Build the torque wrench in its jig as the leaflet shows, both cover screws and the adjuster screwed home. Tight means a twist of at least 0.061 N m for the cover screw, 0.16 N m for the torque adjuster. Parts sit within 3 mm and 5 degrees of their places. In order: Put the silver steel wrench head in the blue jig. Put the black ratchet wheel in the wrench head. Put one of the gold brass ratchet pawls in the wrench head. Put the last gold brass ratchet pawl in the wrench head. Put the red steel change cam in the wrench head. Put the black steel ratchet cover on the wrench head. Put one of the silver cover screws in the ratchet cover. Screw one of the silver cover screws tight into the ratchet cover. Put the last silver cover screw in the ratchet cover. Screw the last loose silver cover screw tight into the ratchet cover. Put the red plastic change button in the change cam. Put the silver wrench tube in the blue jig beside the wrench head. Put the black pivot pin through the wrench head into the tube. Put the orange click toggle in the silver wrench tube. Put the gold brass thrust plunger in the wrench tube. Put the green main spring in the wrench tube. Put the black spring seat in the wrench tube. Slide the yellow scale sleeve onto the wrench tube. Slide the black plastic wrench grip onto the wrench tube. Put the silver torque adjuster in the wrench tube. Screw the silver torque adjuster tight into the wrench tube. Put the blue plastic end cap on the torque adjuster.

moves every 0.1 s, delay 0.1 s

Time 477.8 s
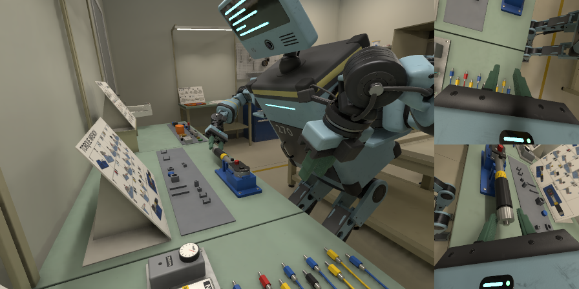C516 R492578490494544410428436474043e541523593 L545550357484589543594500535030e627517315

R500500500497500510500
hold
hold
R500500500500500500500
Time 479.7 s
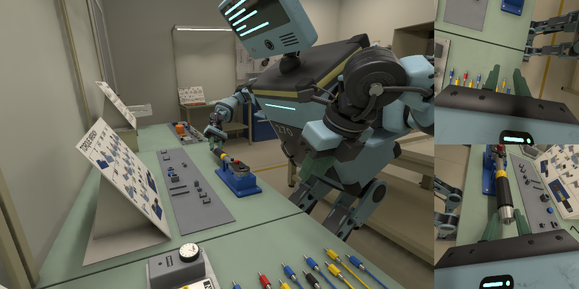C516 R493578491501550413419450470033e539522593 L545550357484589543594500535030e627518315

R501500500505500483500
R501500499506500482500
R500500499506500482500
R500501500505500483500
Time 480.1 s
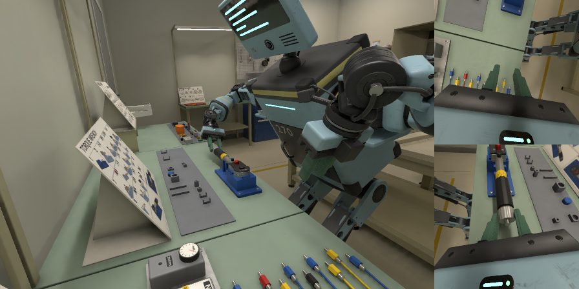C516 R493578491515556419409476467033e532521592 L545550357484589543594500535030e627518315

R501501500505500483500
R501500500506500483500
R500500500506500483500
R500501500505500483500
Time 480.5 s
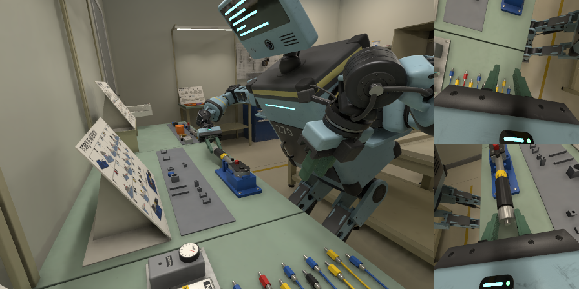C516 R493578491530557424406504466033e524522589 L545550357484589543594500535030e627518315

R500501500506501482500
R500500500506501483500
R500500500506500483500
R500501500506500483500
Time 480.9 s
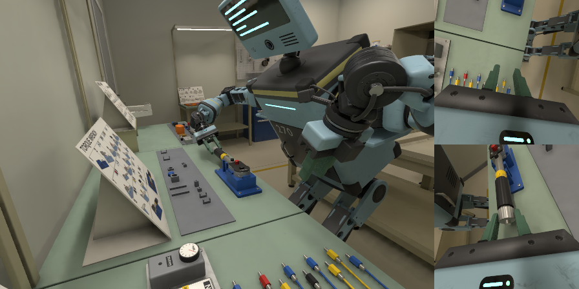C516 R493578491545554429411532467033e517524586 L545550357484589543594500535030e627518315

R500501500506501483500
R500500500506501483500
R499500500506501483500
R499500500506501483500e485502491
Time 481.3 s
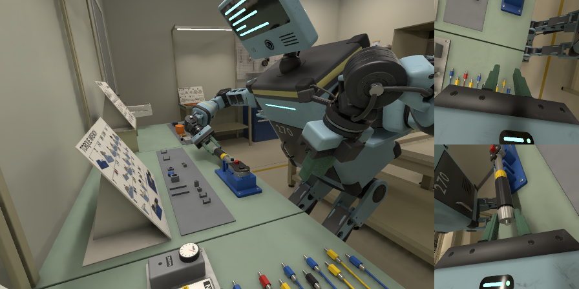C516 R494578491559547434423557471033e510526582 L545550357484589543594500535030e627518315

R500500500506501484500
R500500499505501487500
R500501499504501490500
R500500499
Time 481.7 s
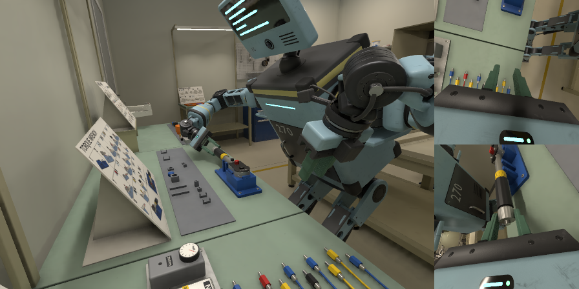C516 R494578491569538438438575477033e504528578 L545550358484589543594500535030e627517315

hold
hold
R500501500500500500514 L498500502
R500501500500500501510 L494500506498500500500
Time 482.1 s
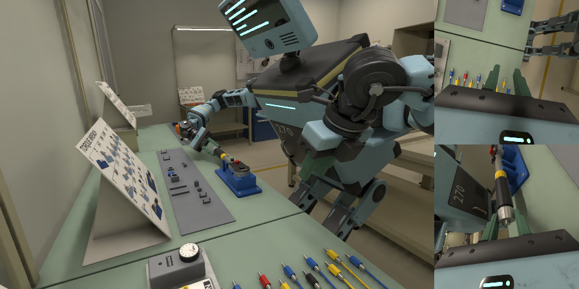C516 R494578491570536438440577477033e503528578 L545550358484589543594500535030e627517315

R499500500500501504500 L489502511496500499500
R499500500498501508500 L485503515495500498500
R500500500496500512500 L482503519494500498500
R500500500495500516500 L480503522493500498504
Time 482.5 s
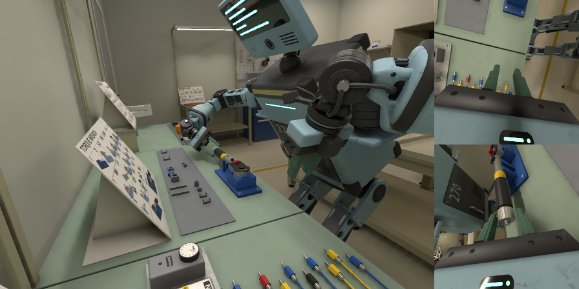C516 R494578491566541437433571476043e505528579 L539551363486591538594500535030e618518312

R499500500494500518500 L480503524493500498500
R499500500495500517500 L480503524493500498510
R499500500495500517500 L481504525493500498500
R499500500494500517500 L483504526493500498506
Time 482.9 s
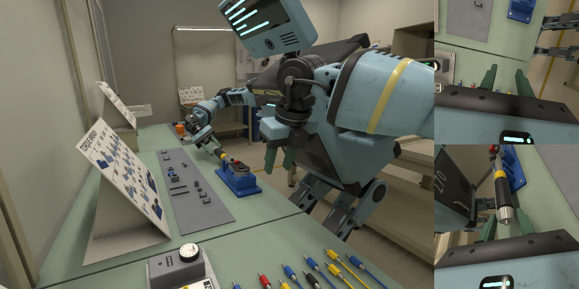C516 R493578491554550433418549470043e510526583 L530553373489596528594500535040e595521309

R500501500494500517500 L488504527493500498500
R500501500495500517500 L491505529493500498506
R500500500495500517500 L493505529493500498500e453494517
R500499500494500518500 L494504529493500498506
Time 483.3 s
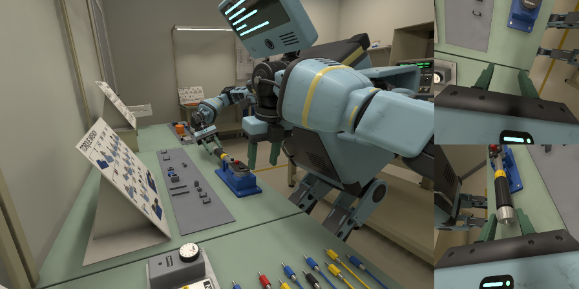C516 R493578491540556428409523467043e517524586 L524555385493598517594501534052e571522313

R500500501494500518500e520498507 L494504529493500498500
R500500500494500517500e519500507 L494504530493500497506
R500500500494500517500e519499506 L494504529493500497500e459492530
R499499500495500517500 L495504529494500498506e465490530
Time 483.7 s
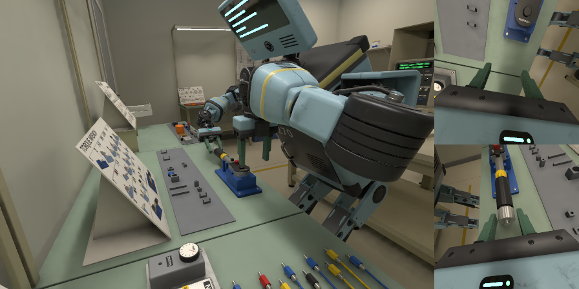C516 R493578491525557422406494465043e525523590 L521557398498600506594500535064e550520322

R499500500495501517500 L495504529495500499500
R500501500494501517500 L496504530497500499504
R500500500494500517500 L496505531
R500500500495500517500e517503503 L495506530
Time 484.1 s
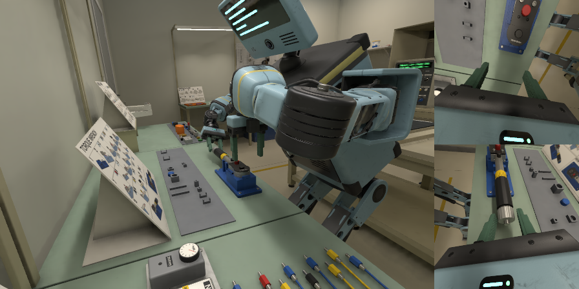C516 R493578491510554416411466468043e532521592 L519558411500600499594500535074e535517335

R500500500495500517500 L496511528
R499499500494500517500 L498515526
R499499500494500517500 L498518521e489505518
R499500500495500517500 L499519515
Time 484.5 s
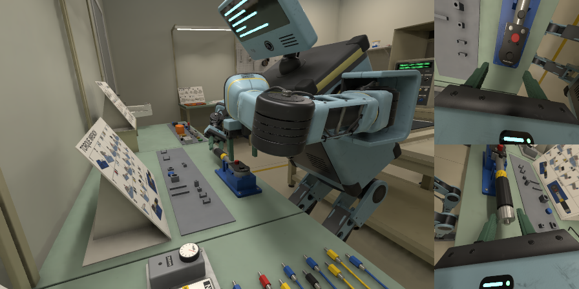C516 R493578491497546412423442472043e539522593 L517564423500600500594500535074e526519347

R500500499496500514500 L499514510
R500499499497500510500 L500508507
R500499500498500505500 L500504503
hold
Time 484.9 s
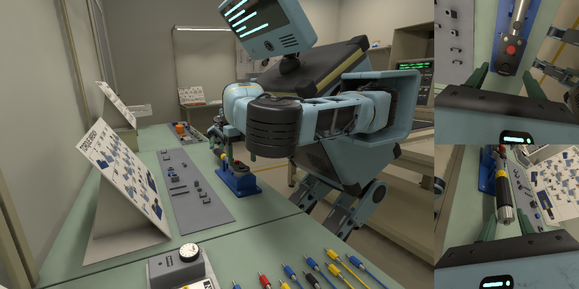C516 R492578490489539409436427477043e545525594 L516569427500600500594500535074e523521351

hold
hold
L500501500
L500503500
L500505500
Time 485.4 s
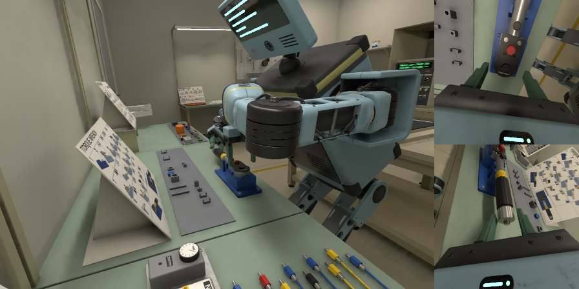C516 R492578490488539409436427477043e545525594 L516570427500600500594500535074e523522351

L500507500499500500496
L500508500
L500509500500501500492
L499509500
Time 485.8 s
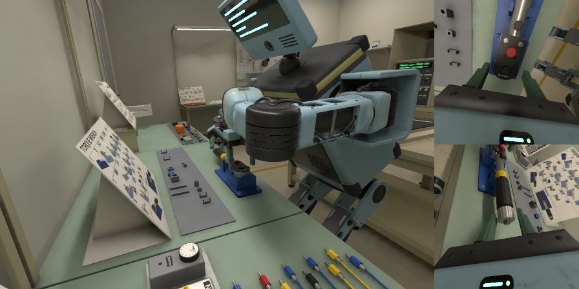C516 R492578490488539409436427477043e545525594 L516573427500600499594500534065e523523351

L499508499
L499506499
hold
L500501500
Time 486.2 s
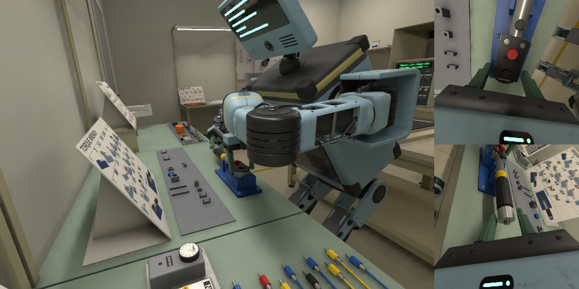C516 R492578490488539409436427477043e545525594 L516576427500600499594500534065e523526351

L500501501500500500494
hold
L500500500
hold
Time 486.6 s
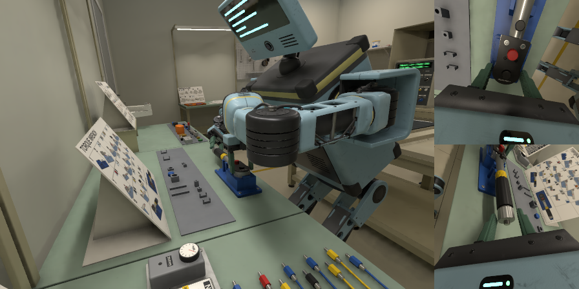C516 R492578490488539409436427477043e545525594 L516576427500600499594500534059e523526351

L500499500500500500460
L500500500500500500460
L500500500500500500490
L500500500500500500490
L500500500500500500490
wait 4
R500501500500500500495
R501501500
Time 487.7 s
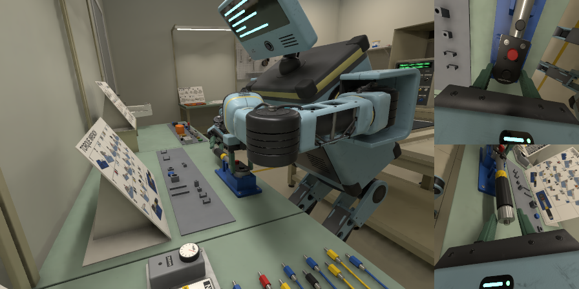C516 R492578490488539409436427477043e545525594 L516576427500600499594501534056e523526351

hold
R500500500500500500505
hold
hold
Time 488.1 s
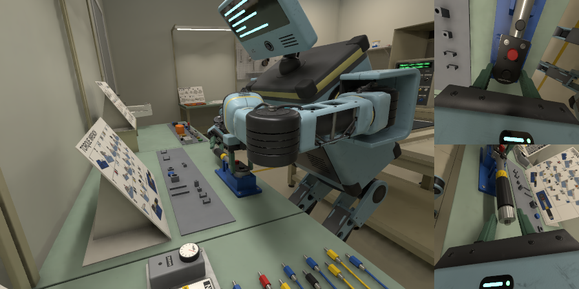C516 R493578490488539409436427477043e545525594 L516576427500600499594501534056e523526351

hold
hold
R500500500500500500462
hold
hold
